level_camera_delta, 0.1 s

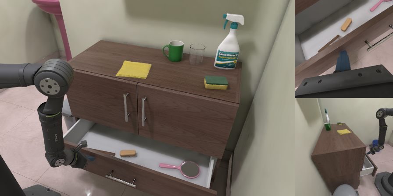R -286 904 700, 47 73 50, 74 -1 -67, 0. Camera 1042, 0 59 81, 100 0 0

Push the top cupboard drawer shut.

R510500525501499499500
